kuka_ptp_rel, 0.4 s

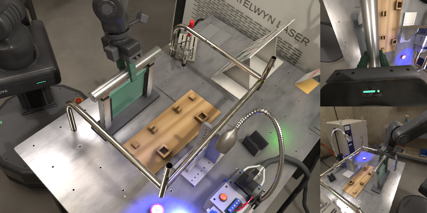R joints -52 22 101 -11 43 125, 410 304 196, 25 11 -96, 87 40 27, 31. Torso joints 391. Camera 991 89 888, -51 30 -80, 40 91 8

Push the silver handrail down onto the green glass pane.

PTP_REL {A1 0.07, A2 1.29, A3 1.09, A4 -0.46, A5 -2.33, A6 0.58}
GRIP(21.6)
